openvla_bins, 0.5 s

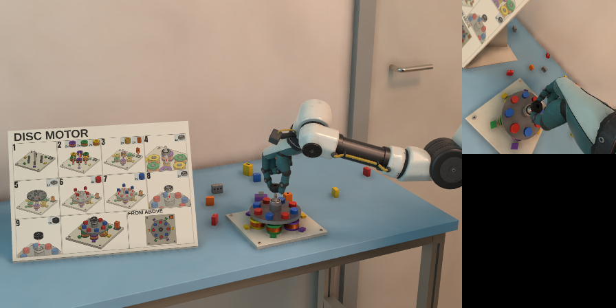R 109 78 1714, -1 94 35, -62 -28 73, 13, tips 15 28 124, 15 67 125, 7 45 63, -10 43 56, -22 42 51. Base. Camera 781, -1 -94 -35

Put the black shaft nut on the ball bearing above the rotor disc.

128 136 131 128 128 128 0 128 128 128 128 128 128 128 128 128 128 128 128 128 128 128 128 128 128
